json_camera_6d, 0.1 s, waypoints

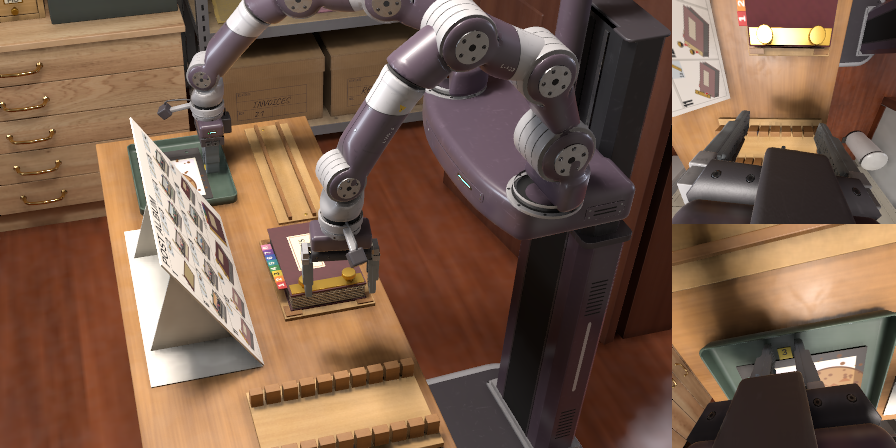R -268 -132 2146, -2 78 63, 26 61 -75, 30. L 7 100 1650, 0 78 63, 100 -6 8, 94. Base. Camera 2129, 2 -78 -63
{"right": {"position": [-0.268, -0.132, 2.146], "rotation": [0.965, -0.146, 0.217, 0.260, 0.612, -0.747], "gripper": 0.030}, "left": {"position": [0.007, 0.100, 1.650], "rotation": [-0.094, -0.628, 0.772, 0.996, -0.056, 0.076], "gripper": 0.094}, "base": [0.000, 0.000, 0.000]}

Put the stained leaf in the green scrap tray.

{"right": {"position": [-0.267, -0.130, 2.147], "rotation": [0.965, -0.141, 0.221, 0.261, 0.607, -0.750], "gripper": 0.028}, "left": {"position": [0.007, 0.099, 1.651], "rotation": [-0.082, -0.629, 0.773, 0.997, -0.042, 0.072], "gripper": 0.094}, "base": [0.001, 0.000, 0.001]}
